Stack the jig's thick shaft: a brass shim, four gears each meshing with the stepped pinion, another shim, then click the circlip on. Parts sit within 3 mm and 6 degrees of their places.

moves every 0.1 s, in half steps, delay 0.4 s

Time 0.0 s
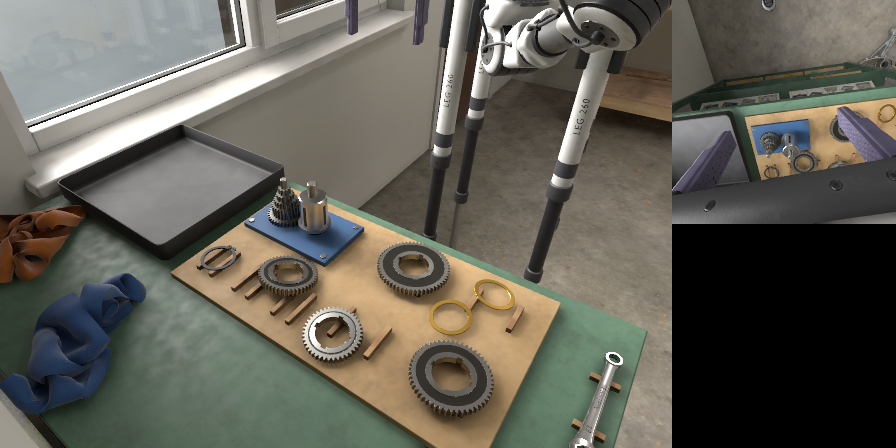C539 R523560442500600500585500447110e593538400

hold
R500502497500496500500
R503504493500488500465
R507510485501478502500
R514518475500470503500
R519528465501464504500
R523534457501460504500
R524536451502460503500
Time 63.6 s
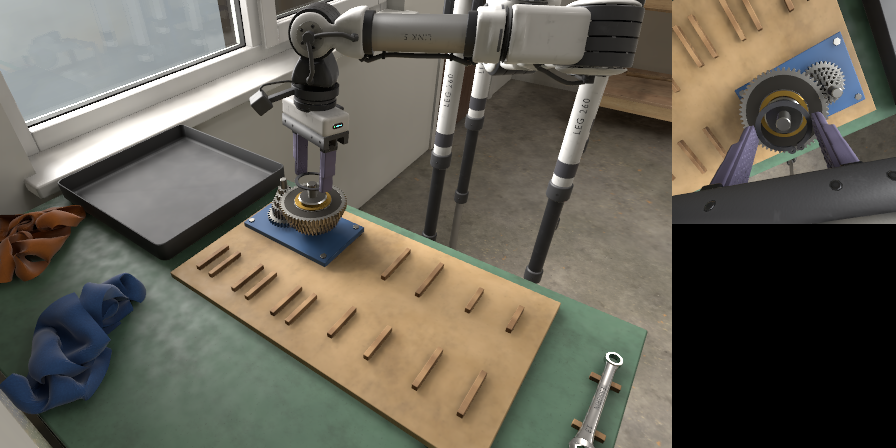C539 R492606405492599493438500579058e586548396

R500502500
R498506501
R498510501501500502500
R498512501
R499512498
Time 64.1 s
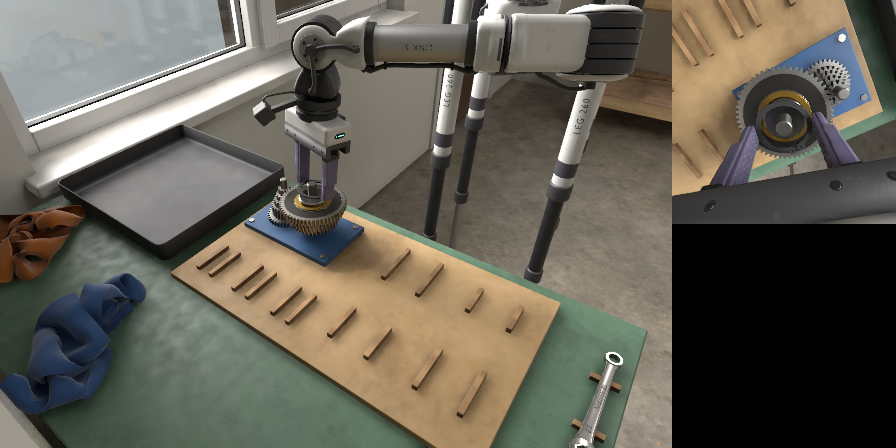C539 R492609404492599493439500579058e586549396

R495508496
R491506494
R494504495500500497500
R496502498502500496500
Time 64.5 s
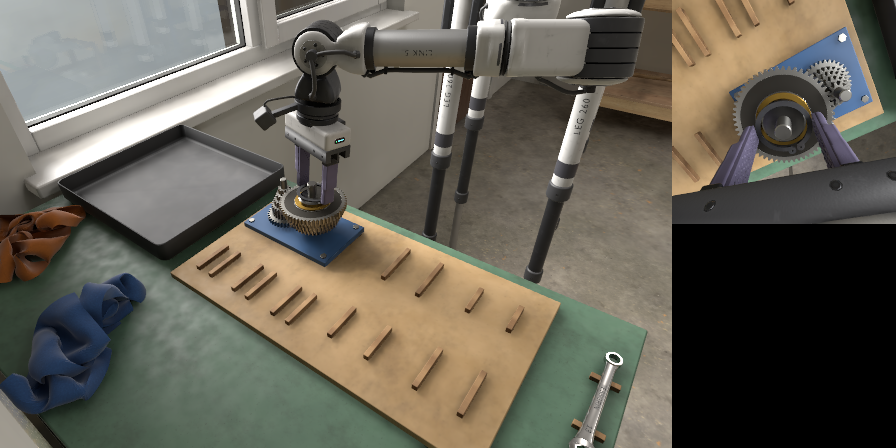C539 R492611405492599494438500579058e587550396

R499502498504500495500
R499504498505500494500
R500504500507500493500
R500506500507500493500
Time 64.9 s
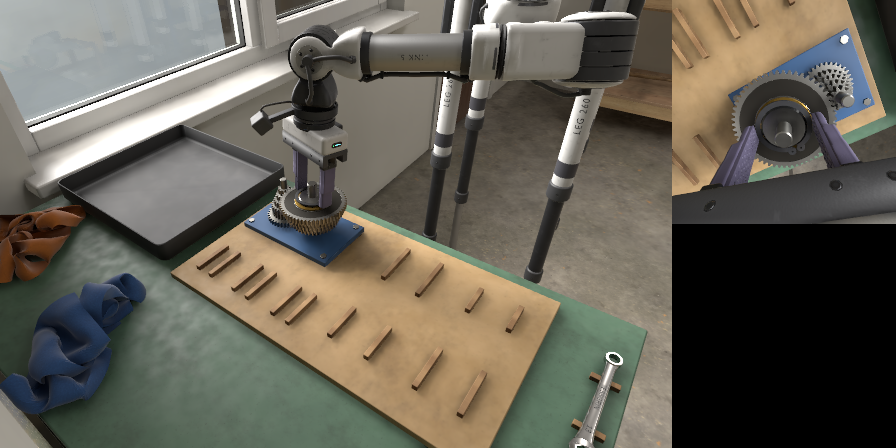C539 R491612404493600495438500579058e585551395

R500506500504500495500
R500506500
R500506500
hold
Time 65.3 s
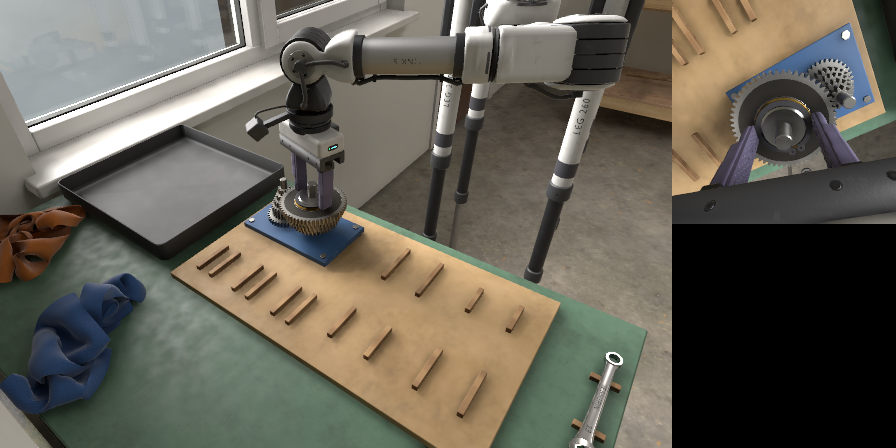C539 R491613404498600499438500579058e583552395

hold
R500502500
hold
R500500500
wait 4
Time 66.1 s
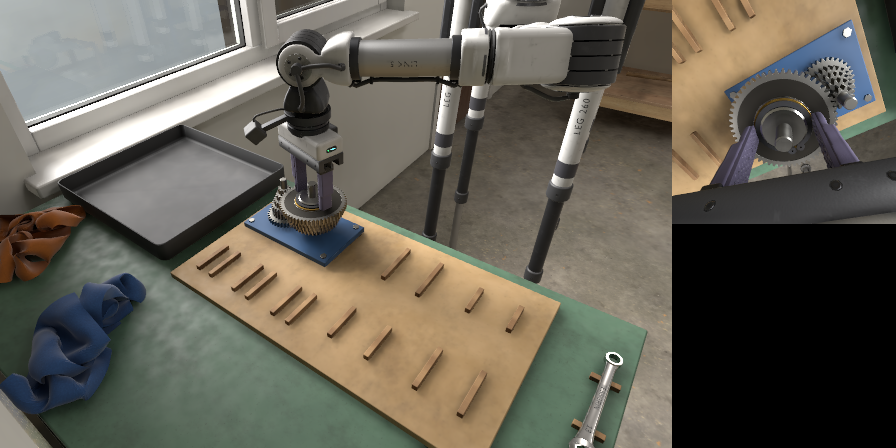C539 R491613404500600500438500579058e582552395

R500498500
hold
R498496501
hold
hold
hold
hold
R500500500
hold
hold
hold
R500500500500500500514
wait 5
R500492500
R500474500
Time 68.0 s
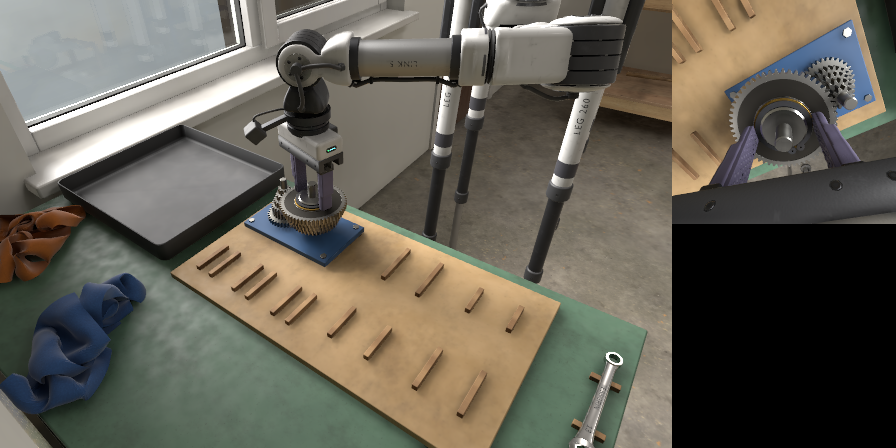C539 R491613404500600500438500579066e582552395

R502448503500500500538
R506422508
R514410520
R525414536
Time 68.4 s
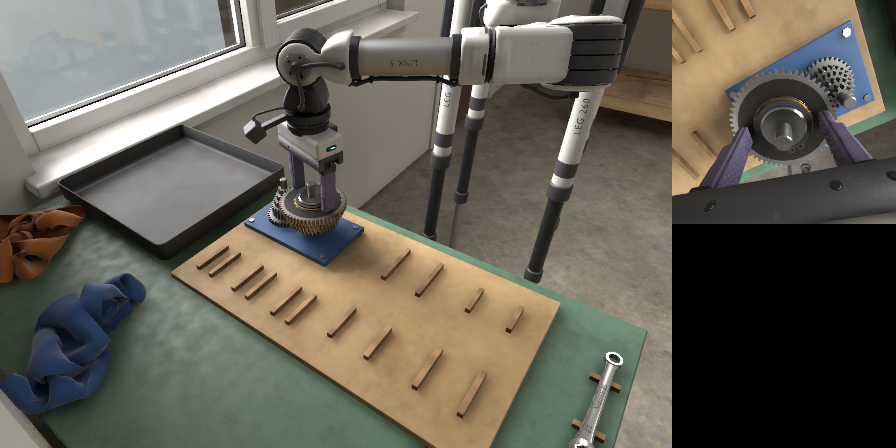C539 R491612404500600500438500579072e582552395

R537428552e525484504
R547444563e530500498
R548460564e529498499
R543476553
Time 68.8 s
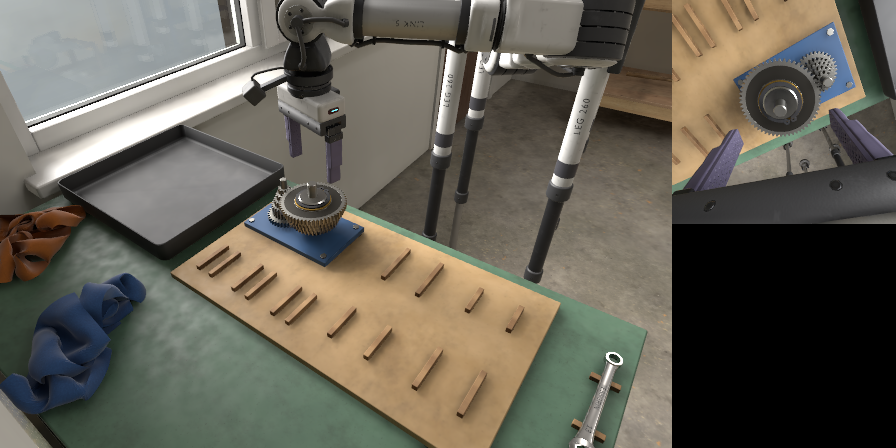C539 R493597407499600500438500579101e583545398

R529486538
R514496517
R505500507
hold
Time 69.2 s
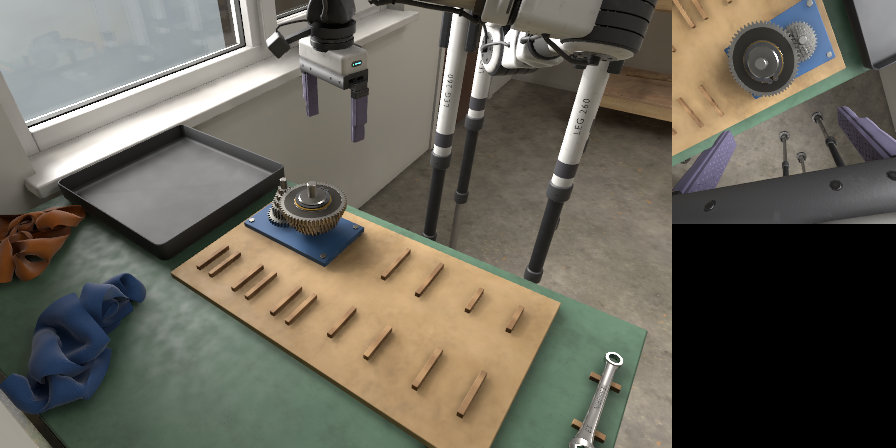C539 R502586419499600499438500579110e589543398

hold
hold
hold
hold
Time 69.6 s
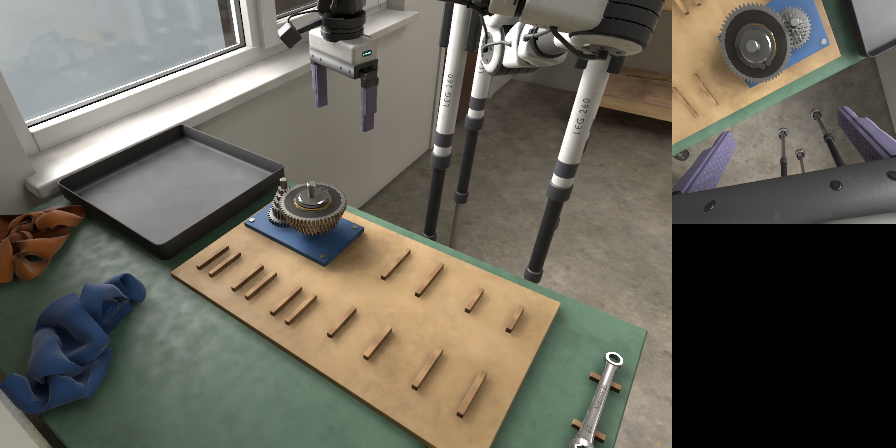C539 R505585423499600500438500579110e591541399

hold
hold
hold
hold
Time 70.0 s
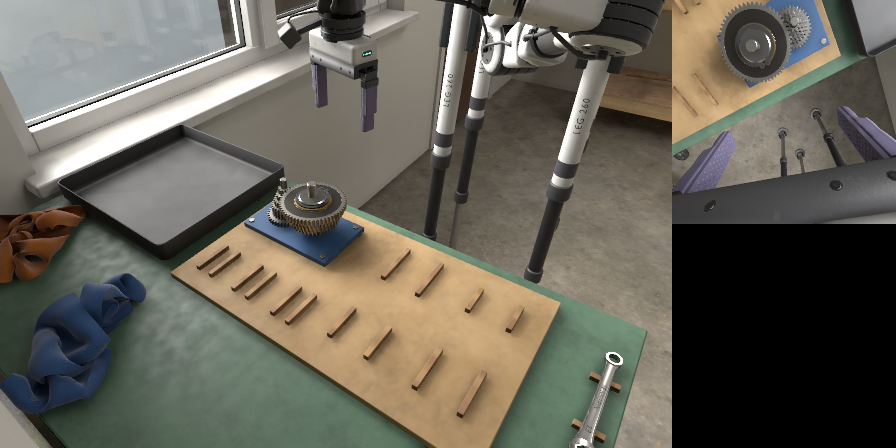C539 R505585423500600500438500579110e591541399

hold
hold
hold
hold
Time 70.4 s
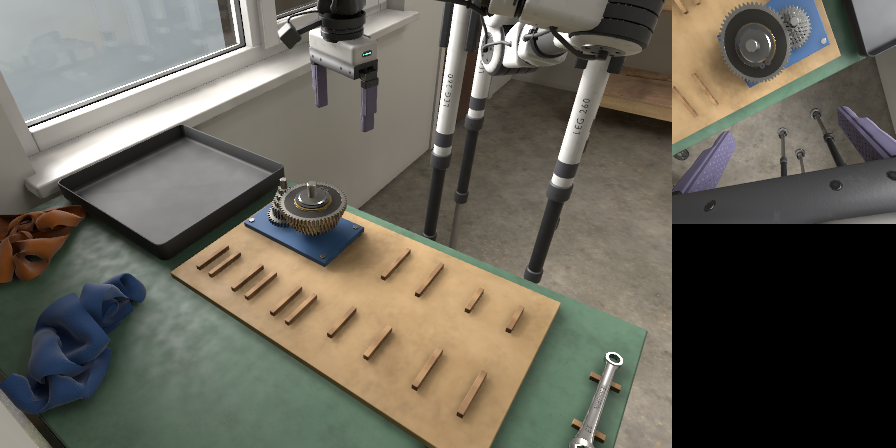C539 R505585423500600500438500579110e591541399

done
